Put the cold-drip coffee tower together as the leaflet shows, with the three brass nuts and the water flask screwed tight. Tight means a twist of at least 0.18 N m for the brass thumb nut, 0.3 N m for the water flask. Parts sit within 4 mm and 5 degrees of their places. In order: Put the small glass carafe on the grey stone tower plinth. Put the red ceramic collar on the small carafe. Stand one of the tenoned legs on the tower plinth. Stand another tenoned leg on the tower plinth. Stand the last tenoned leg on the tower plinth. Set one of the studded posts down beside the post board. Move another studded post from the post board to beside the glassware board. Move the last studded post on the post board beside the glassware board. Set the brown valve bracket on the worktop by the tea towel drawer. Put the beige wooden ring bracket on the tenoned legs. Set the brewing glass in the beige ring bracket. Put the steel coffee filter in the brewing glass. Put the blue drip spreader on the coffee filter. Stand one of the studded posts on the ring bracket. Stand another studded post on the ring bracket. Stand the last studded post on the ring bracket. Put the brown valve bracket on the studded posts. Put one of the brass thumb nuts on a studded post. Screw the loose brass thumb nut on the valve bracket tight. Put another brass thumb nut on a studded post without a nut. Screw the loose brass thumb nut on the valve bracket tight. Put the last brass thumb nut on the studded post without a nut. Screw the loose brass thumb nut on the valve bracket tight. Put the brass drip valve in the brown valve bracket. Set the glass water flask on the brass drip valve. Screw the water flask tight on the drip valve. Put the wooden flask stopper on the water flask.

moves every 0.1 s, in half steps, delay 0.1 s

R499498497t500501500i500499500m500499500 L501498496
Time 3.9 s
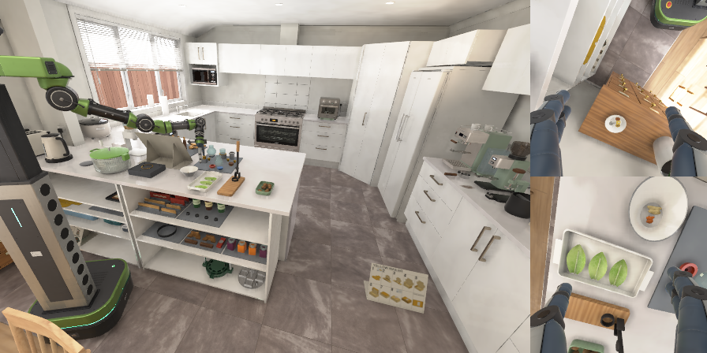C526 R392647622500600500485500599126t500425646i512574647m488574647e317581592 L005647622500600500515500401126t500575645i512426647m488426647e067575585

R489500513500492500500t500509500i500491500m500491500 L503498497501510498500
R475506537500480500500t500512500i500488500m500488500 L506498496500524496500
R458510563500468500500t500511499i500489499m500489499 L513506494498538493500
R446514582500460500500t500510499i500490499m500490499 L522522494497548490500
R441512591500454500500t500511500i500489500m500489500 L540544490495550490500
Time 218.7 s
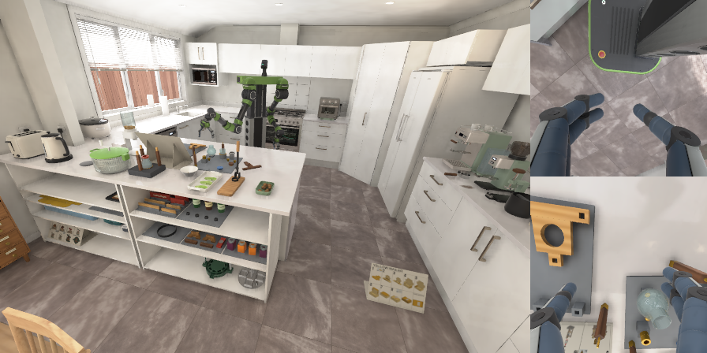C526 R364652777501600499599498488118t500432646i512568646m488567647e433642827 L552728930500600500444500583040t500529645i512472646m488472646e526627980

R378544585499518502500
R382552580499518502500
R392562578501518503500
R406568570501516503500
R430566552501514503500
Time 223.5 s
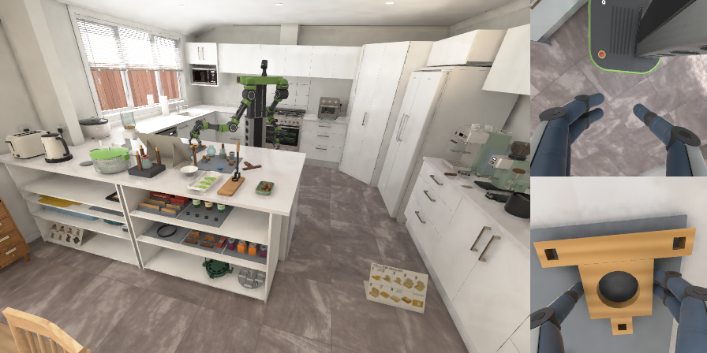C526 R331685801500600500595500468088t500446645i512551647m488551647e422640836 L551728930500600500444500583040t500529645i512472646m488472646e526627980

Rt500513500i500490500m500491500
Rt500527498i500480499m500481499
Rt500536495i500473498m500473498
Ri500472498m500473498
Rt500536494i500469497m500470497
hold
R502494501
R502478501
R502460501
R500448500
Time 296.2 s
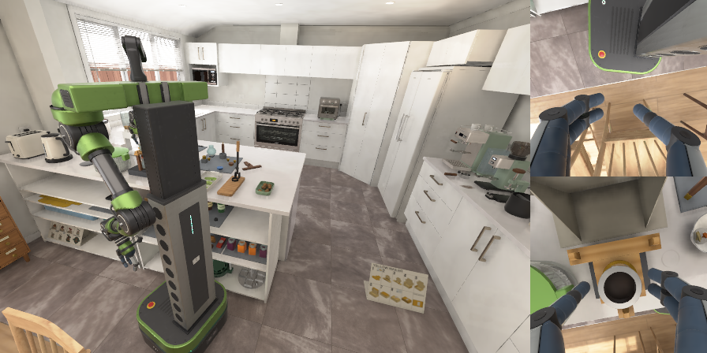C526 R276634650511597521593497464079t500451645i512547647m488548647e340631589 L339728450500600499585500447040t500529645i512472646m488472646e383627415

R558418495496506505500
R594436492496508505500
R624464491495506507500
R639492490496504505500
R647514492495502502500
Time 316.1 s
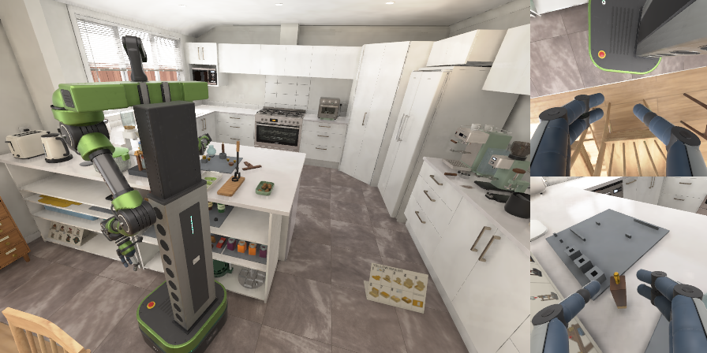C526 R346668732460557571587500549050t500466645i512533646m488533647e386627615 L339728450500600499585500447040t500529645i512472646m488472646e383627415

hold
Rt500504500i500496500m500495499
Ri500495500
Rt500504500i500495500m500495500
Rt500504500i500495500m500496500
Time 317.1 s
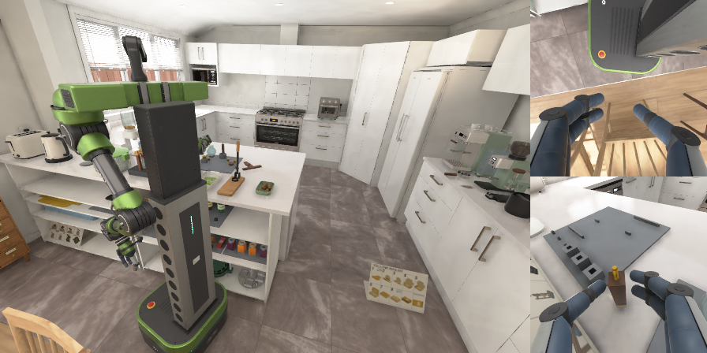C526 R346670733460557571587500549032t500474645i512523646m488524646e386627616 L339728450500600499585500447040t500529645i512472646m488472646e383627415

Rt500504500i500495500m500496500
Rt500504500i500495500m500496500
Rt500504500i500495500m500496500
Rt500504500i500495500m500496500
Rt500499500i500501500m500496500
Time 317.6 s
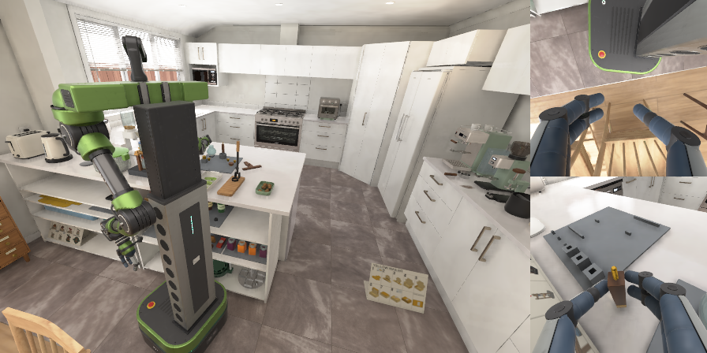C526 R346670733460557571587500549020t500480645i512516647m488518646e386627616 L339728450500600499585500447040t500529645i512472646m488472646e383627415

Ri500500499m500496500
Rm500499500
Rt500512496i500490497m500493498
Rt500524490i500482493m500485493
R500494496t500530484i500476489m500477489
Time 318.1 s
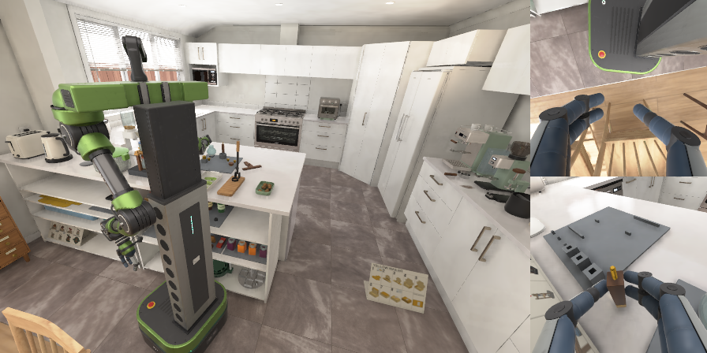C526 R346670733460557571587500549017t500481645i512514646m488515646e386627616 L339728450500600499585500447040t500529645i512472646m488472646e383627415

R500480496t500528485i500476489
R500462496t500527486m500477489
R500450496
R500446496
R500458496
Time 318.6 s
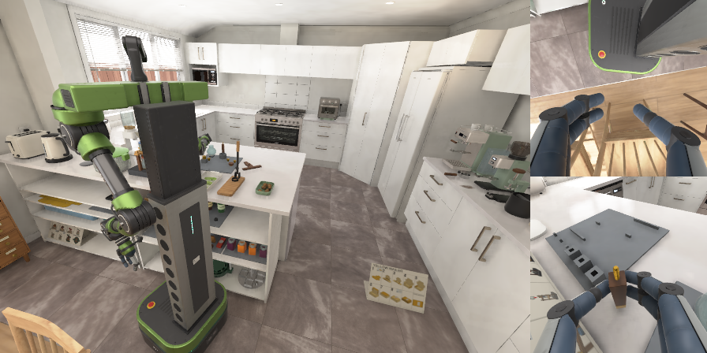C526 R346666732460557571587500549013t500484644i512514646m488515646e386627615 L339728450500600499585500447040t500529645i512472646m488472646e383627415

hold
hold
hold
hold
R497464497502502501500
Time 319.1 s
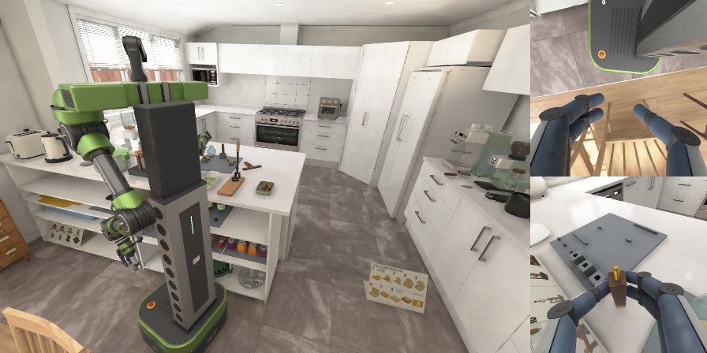C526 R346662732460558571587500549013t500484644i512514646m488515646e386628615 L339728450500600499585500447040t500529645i512472646m488472646e383627415

R492432493502506501500
R482396486503510499500
R468378479501512498500t500526487i500475488
R453370471500516500500
R442370466500518500500
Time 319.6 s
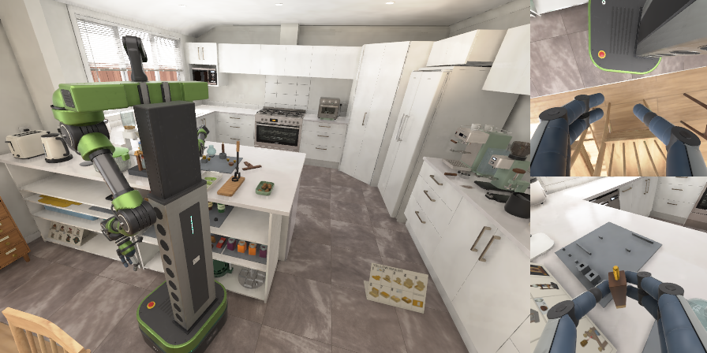C526 R343647730464557573589500545013t500484644i512514646m488515646e385630613 L339728450500600499585500447040t500529645i512472646m488472646e383627415

R432372460502520501500
R425376455502522501500
R418380446502522501500
R413386442500522500500
R410390434500524500500
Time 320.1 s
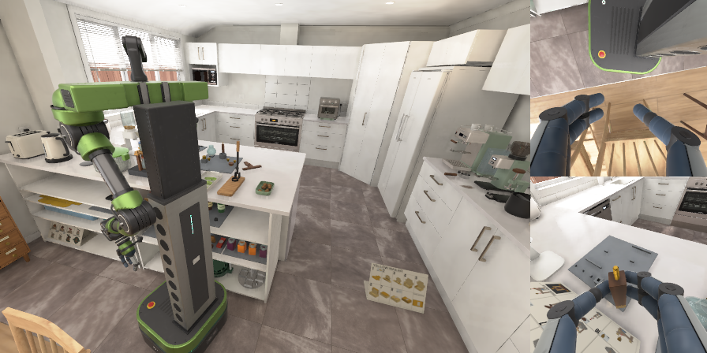C526 R330623723474557578595499532013t500484644i512514646m488515646e377631610 L339728450500600499585500447040t500529645i512472646m488472646e383627415

R406396428500524500500
R403402423500526500500
R400410420502526501500
R399418417502526501500
R395428413500526500500
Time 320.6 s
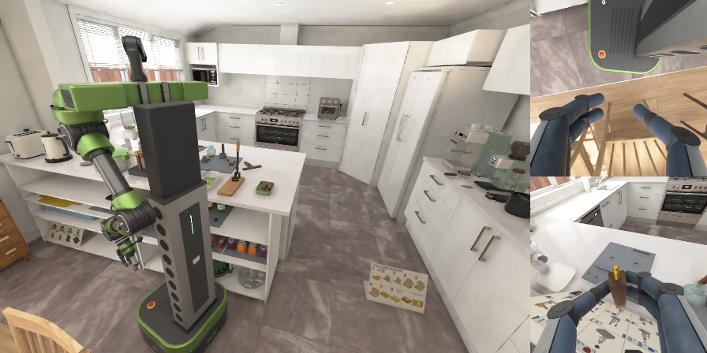C526 R311604710488557581599499516013t500484644i512514646m488515646e363629608 L339728450500600499585500447040t500529645i512472646m488472646e383627415

R392438410500526500500
R389446405500528500500
R389462400500528500500
R390474398500528500500
R389494394500530500500
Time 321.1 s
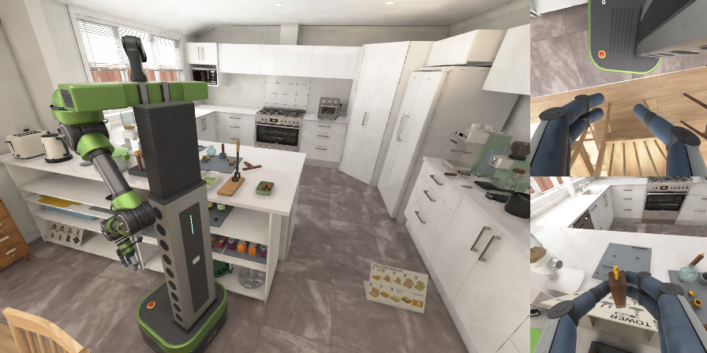C526 R290594693503557582600499498013t500484644i512514646m488515646e346625603 L339728450500600499585500447040t500529645i512472646m488472646e383627415

R391512395500530500500
R394534398500528500500
R404554406500528500500
R419576421500524500500
R437590436502520501500t500525488i500474487m500476488
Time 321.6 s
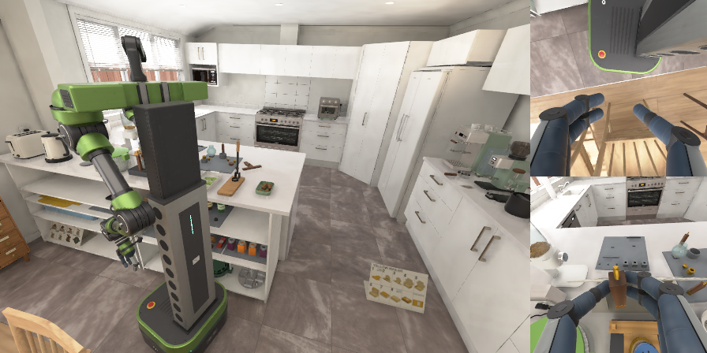C526 R270599674519558579598499478013t500484644i512514646m488515646e331623590 L339728450500600499585500447040t500529645i512472646m488472646e383627415

R459588458502514501500
R477574476500510500500
R491552490
R497536497
R501520498
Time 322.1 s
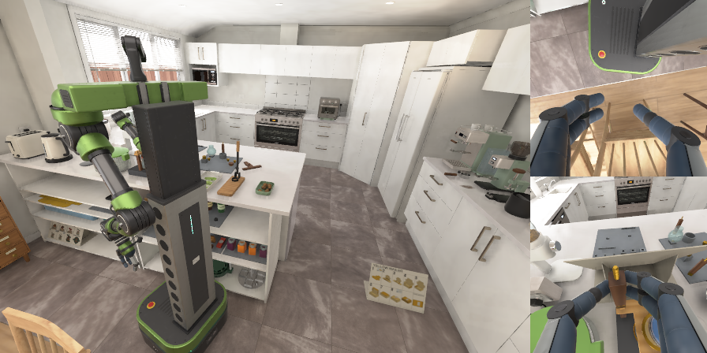C526 R262614667526558578595499470013t500484644i512514646m488514646e329626582 L339728450500600500585500447040t500529645i512472646m488472646e383627415

R503510499
R503504499
hold
R503500499
hold
hold
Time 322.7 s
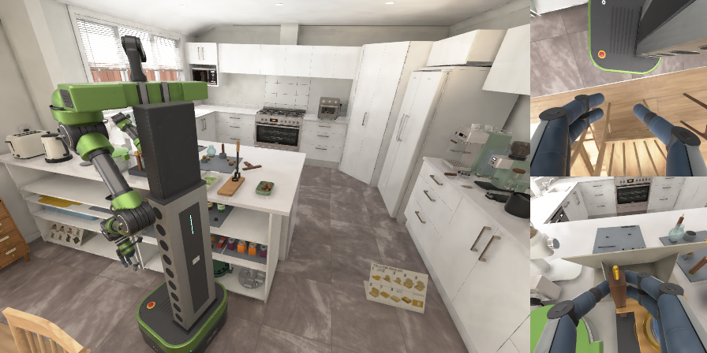C526 R262616667526558577595499470013t500484644i512514646m488514646e330626582 L339728450500600500585500447040t500529645i512472646m488472646e383627415

hold
hold
R504498500
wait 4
R505508498502504501500
R507516498503508499500
R507522498
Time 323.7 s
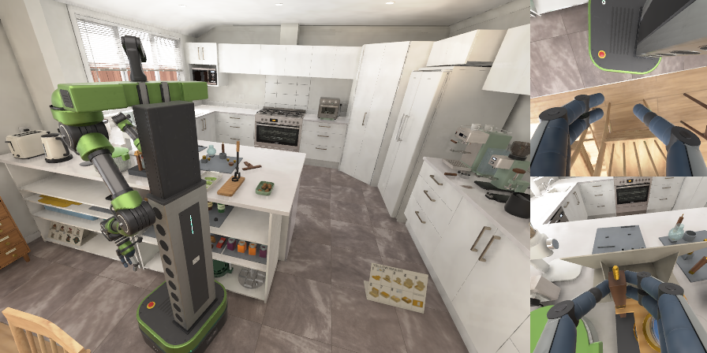C526 R263617667526558577595499469013t500484644i512514646m488514646e330627582 L339728450500600500585500447040t500529645i512472646m488472646e383627415

R505520498
R503520499
R501516498
R501512498
hold
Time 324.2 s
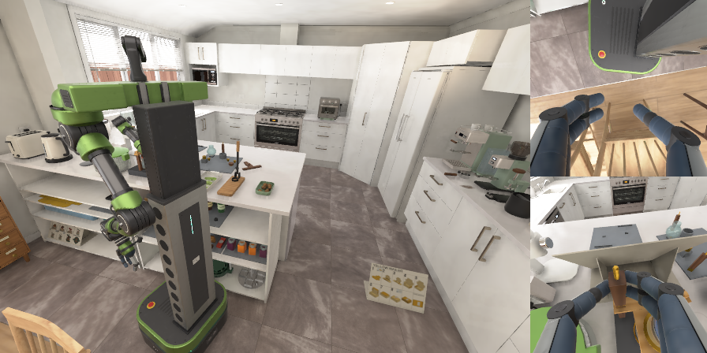C526 R263621667529557577594498466013t500484644i512514646m488514646e331628581 L339728450500600500585500447040t500529645i512472646m488472646e383627415

hold
R503498499
hold
Rt500524489i500473486
R503498499
R503506499
R501516498
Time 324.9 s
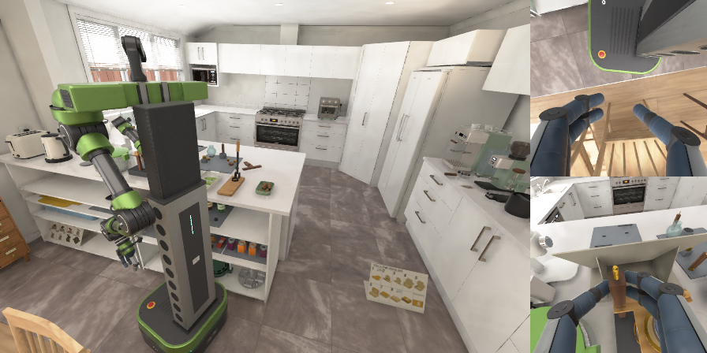C526 R263622667529557577594498466013t500483644i512514646m488514646e331628581 L339728450500600500585500447040t500529645i512472646m488472646e383627415

R503522499
R503520497
R503514497
hold
hold
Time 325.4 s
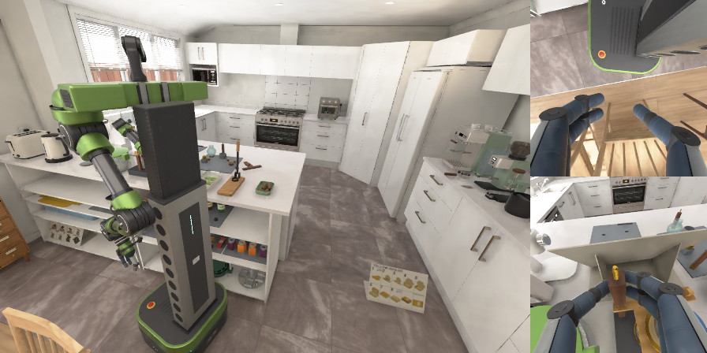C526 R263625667529557577594499466013t500483644i512513646m488514646e332629580 L339728450500600500585500447040t500529645i512472646m488472646e383627415

hold
Rt500519492i500480490m500482492
Rt500507498i500493497m500494498
Rt500499500i500501500m500501500
Rt500498500i500502500m500502500
Rt500497500i500503500m500503500
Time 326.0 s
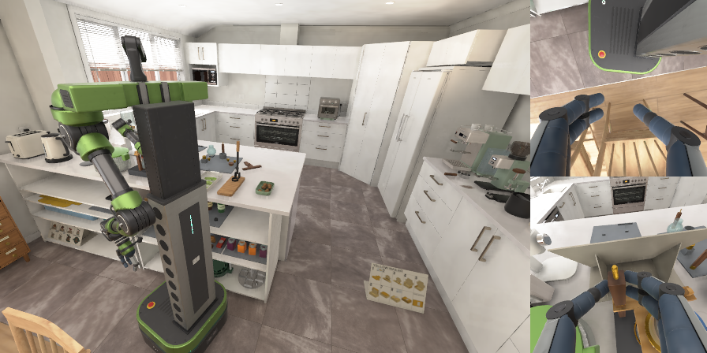C526 R263625667529557577594499466017t500481645i512515646m488515646e332629580 L339728450500600500585500447040t500529645i512472646m488472646e383627415

Rt500497500i500504500m500504500
Rt500488500i500513500m500513500
Ri500512500
Rt500494500i500509500
hold
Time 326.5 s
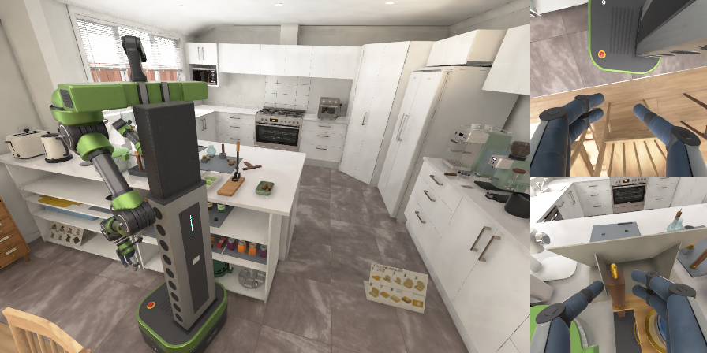C526 R263626667529557577594498466040t500470645i512527646m488527646e332630580 L339728450500600500585500447040t500529645i512472646m488472646e383627415

R502494501t500500501
R503468499
R504436500t500496500i500504500m500504500
R504404500500498500500t500497500
R513390501502494501500
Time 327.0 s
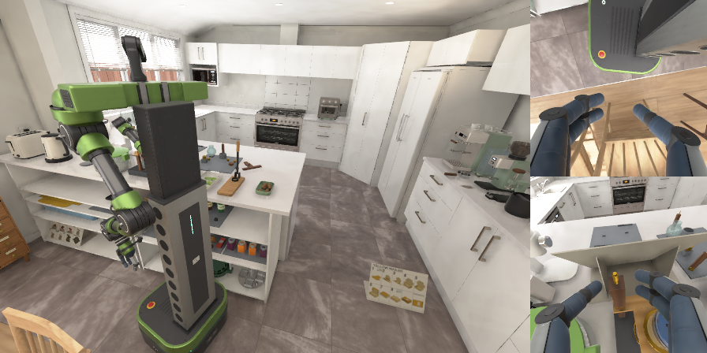C526 R263620667529557577594498466046t500467645i512531646m488531646e331628580 L339728450500600499585500447040t500529645i512472646m488472646e383627415

R547398501504486500500t500499500
R587418504504480500500
R623442505504478500500
R639460508503480499500
R648476507500482500500
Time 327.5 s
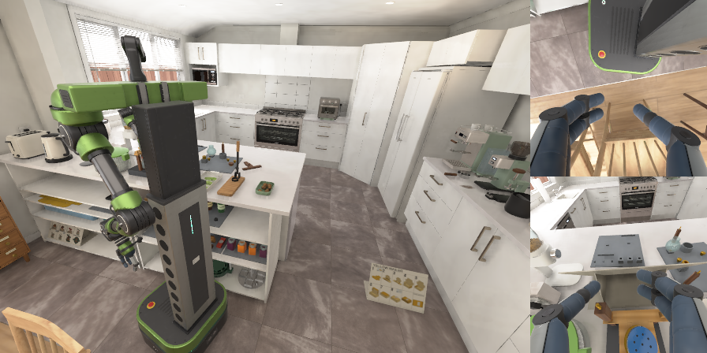C526 R276604668520555581597499476050t500466645i512533646m488533646e334629583 L339728450500600500585500447040t500529645i512472646m488472646e383627415

R650486508498484499500
R652494506498486499500
R652498506498486499500
R652504506498486499500
R652508506498484499500
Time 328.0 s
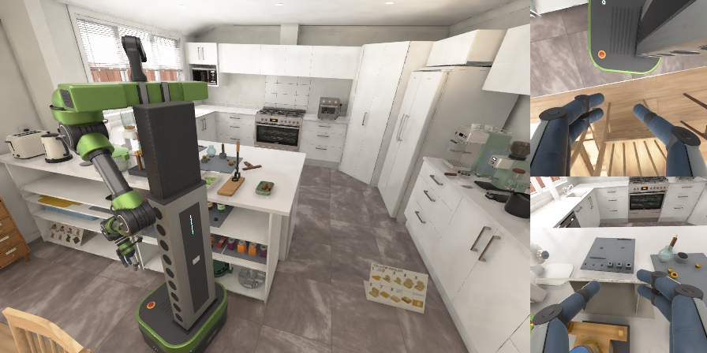C526 R304602670511556582599499487050t500466645i512533646m488533646e350639585 L339728450500600500585500447040t500529645i512472646m488472646e383627415

R650514506498484499500
R650518506498482499500
R649526509498480499500
R648532513498476499500
R644542516498472499500
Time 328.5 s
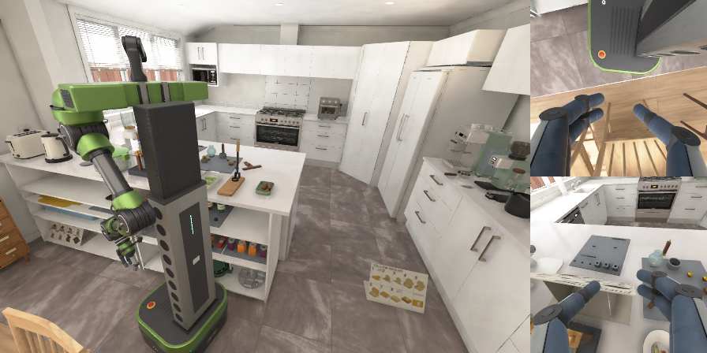C526 R333605671501557582600499500050t500466645i512533646m488533646e369645584 L339728450500600500585500447040t500529645i512472646m488472646e383627415

R640550521500468500500
R629568523500462500500
R614586528500456500500
R588606528500454500500
R562622529501454503500
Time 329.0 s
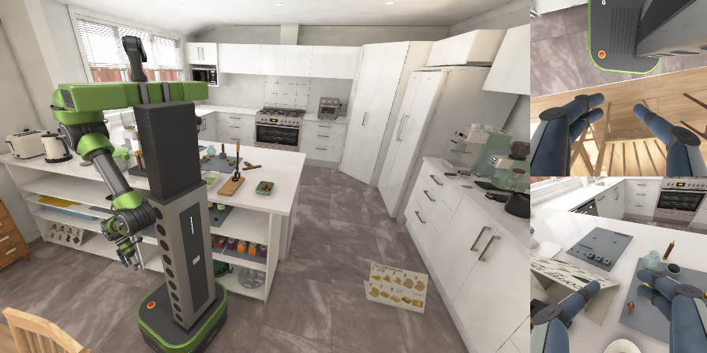C526 R358618676481557580597498524050t500466645i512533646m488533646e386650579 L339728450500600500585500447040t500529645i512472646m488472646e383627415

R535634525501460503500
R518634520499468502500
R504614512499478502500
R498586506
R496556499498494499500
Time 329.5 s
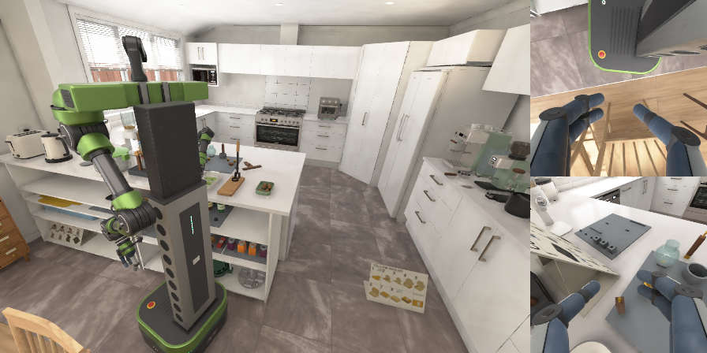C526 R364642680462557573589499546050t500466645i512533646m488533646e391651573 L339728450500600499585500447040t500529645i512472646m488472646e383627415

R497536497498496499500
R499520497
hold
hold
hold
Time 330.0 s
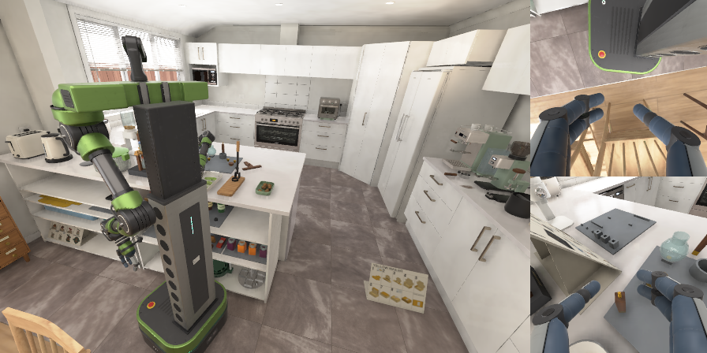C526 R364648680460557572587500549050t500466645i512533646m488533646e391652571 L339728450500600500585500447040t500529645i512472646m488472646e383627415

hold
R499500497
hold
R498512499500502500500
R496532500500504500500
R496552500
R496564500
R497568497500502500500
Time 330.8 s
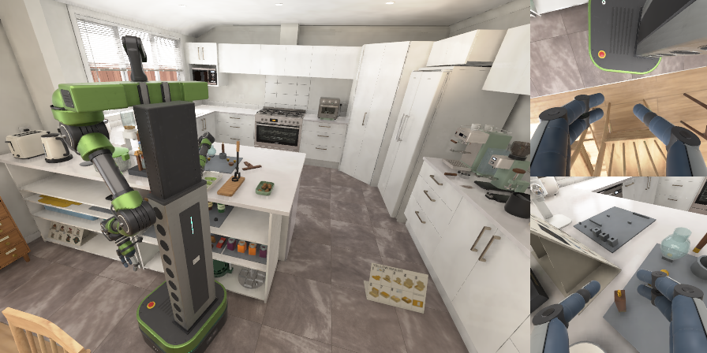C526 R363652680461557572588500547050t500466645i512533646m488533646e391652569 L339728450500600499585500447040t500529645i512472646m488472646e383627415

R499568497
R499562497
R499552497
R498538499
hold
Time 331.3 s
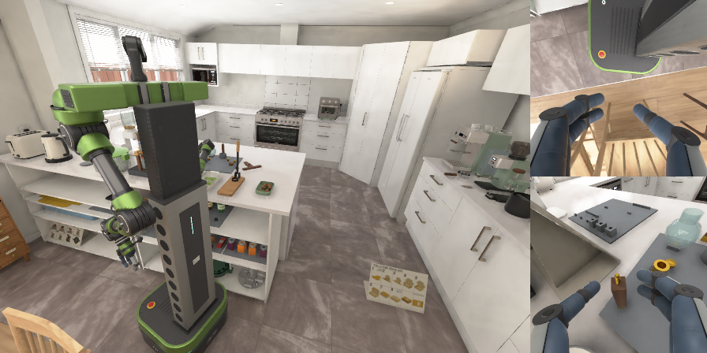C526 R363665680462557572588500547050t500466645i512533646m488533646e390653565 L339728450500600500585500447040t500529645i512472646m488472646e383627415

hold
hold
Rt500505500i500496500m500496500
hold
Rt500505500i500496500m500496500
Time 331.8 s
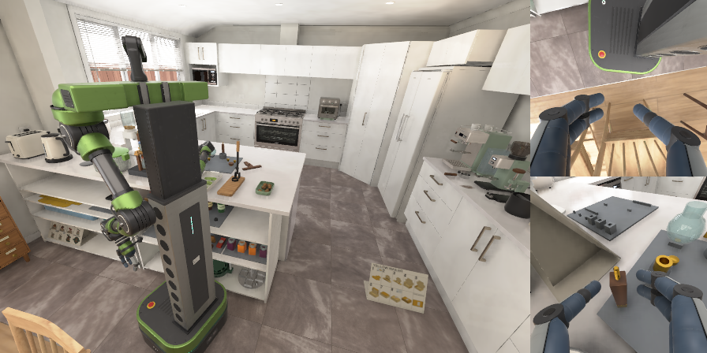C526 R363668680462557573588500547046t500468645i512531646m488531646e390653564 L339728450500600499585500447040t500529645i512472646m488472646e383627415

Rt500505500i500496500m500496500
Rt500505500i500496500m500496500
Rt500505500i500496500m500496500
Rt500505500i500496500m500496500
Rt500505500i500496500m500496500
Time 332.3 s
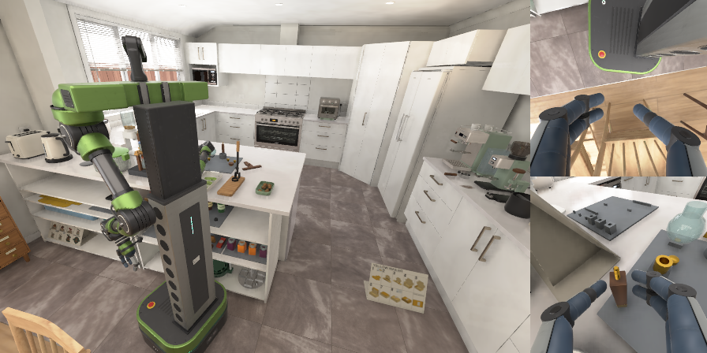C526 R363668680462557573589500547033t500476645i512525646m488525646e390653564 L339728450500600499585500447040t500529645i512472646m488472646e383627415

Rt500505500i500496500m500496500
Rt500505500i500496500m500496500
Rt500505500i500496500m500496500
Rt500505500i500496500m500496500
Rt500505500i500496500m500496500
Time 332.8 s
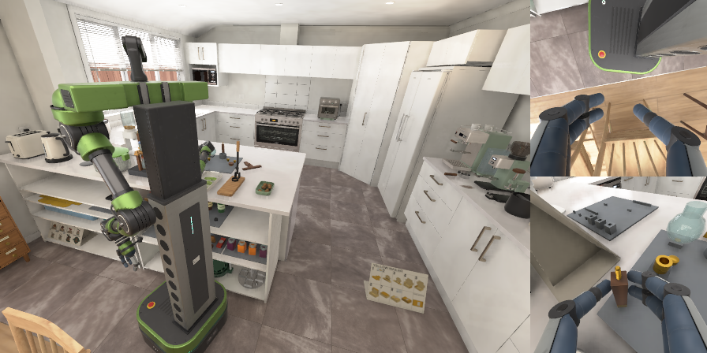C526 R363668680462557573588500547019t500483645i512520646m488520646e390653564 L339728450500600499585500447040t500529645i512472646m488472646e383627415

Rt500499500i500501500m500496500
Rt500511495i500492497m500493497
Rt500522489i500483494m500485494
Rt500530482i500477490m500478490
Rt500528484
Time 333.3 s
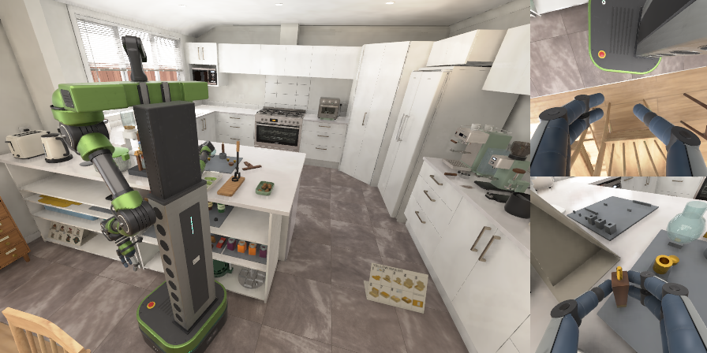C526 R363668680462557573589500547014t500487644i512518646m488518646e390653564 L339728450500600499585500447040t500529645i512472646m488472646e383627415

R501488498i500477490m500477490
R500470500t500526486
R500454500
R500446500
R501454498
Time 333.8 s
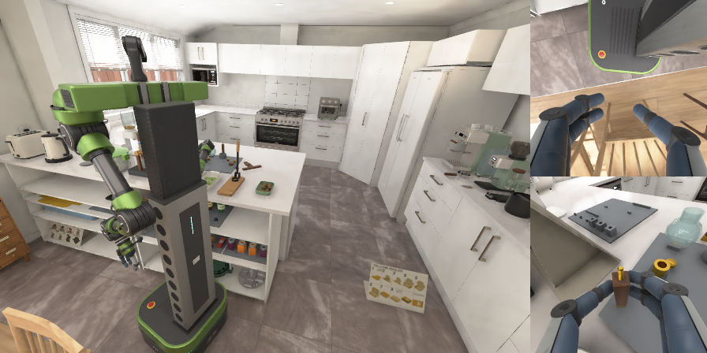C526 R363664680462557573589500547013t500487644i512518646m488518646e390653565 L339728450500600499585500447040t500529645i512472646m488472646e383627415

R499468497
hold
hold
hold
hold
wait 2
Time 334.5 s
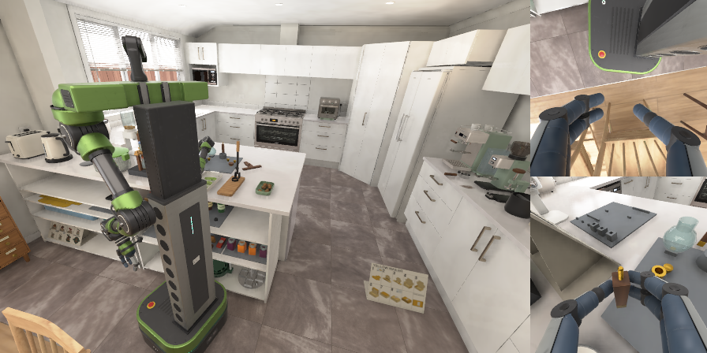C526 R363659680462557573588500547013t500487644i512518646m488518646e390653567 L339728450500600499585500447040t500529645i512472646m488472646e383627415

R498500499
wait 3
R495474479500502500500
R491450458500506500500
R479428427500514500500
R464418406501522498500
R444420392501530498500t500525487i500476490m500476489
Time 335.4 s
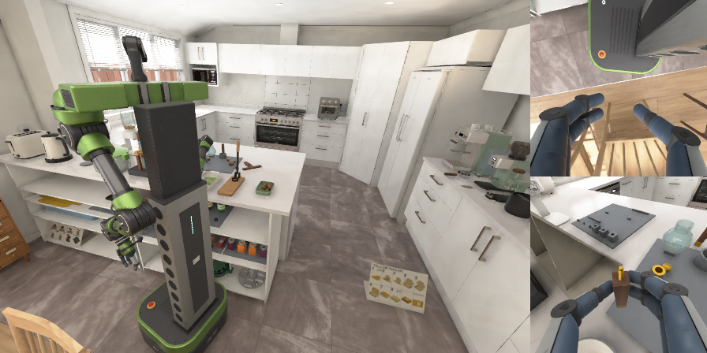C526 R362654676464558573590500544013t500487644i512518646m488518646e390654563 L339728450500600499585500447040t500529645i512472646m488472646e383627415

R427424392501536498500
R410426400500540500500
R396424414502540501500
R385424433502540501500
R375424451502540501500
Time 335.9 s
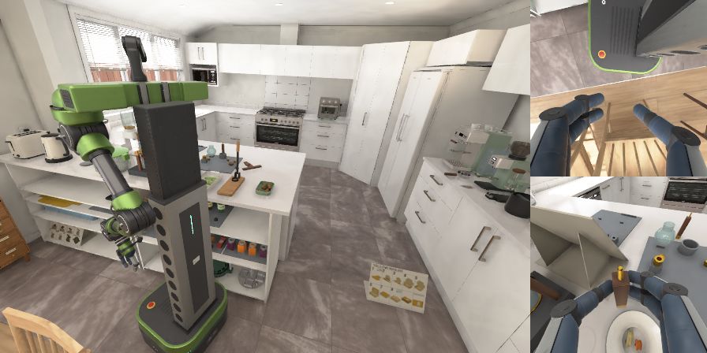C526 R348639657483558579598498522013t500487644i512518646m488518646e389655547 L339728449500600500585500447040t500529645i512472646m488472646e383627415

R370424470501538503500
R368422486501538503500
R366426501501536503500
R364428511499534502500
R365434520500532500500
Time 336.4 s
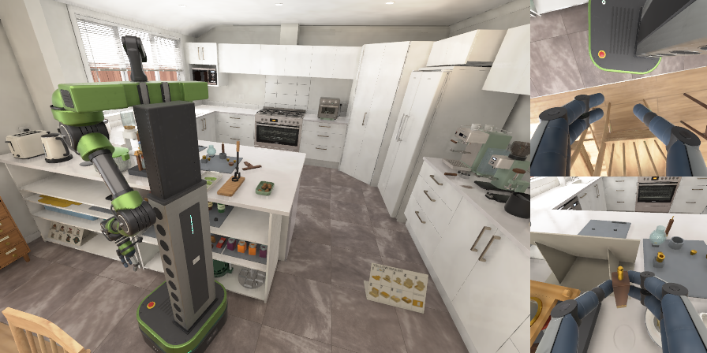C526 R324625651504558582600498496013t500487644i512518646m488518646e378654560 L339728450500600500585500447040t500529645i512472646m488472646e383627415

R371440527500532500500
R394460525500528500500
R419482520500524500500
R447496514500518500500
R468502509500512500500
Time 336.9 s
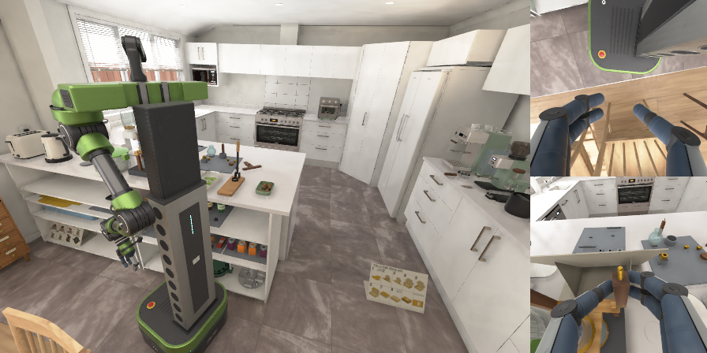C526 R301615656522558578597498475013t500487644i512518646m488518646e354645573 L339728450500600499585500447040t500529645i512472646m488472646e383627415

R483502504500508500500
hold
hold
R498500499
hold
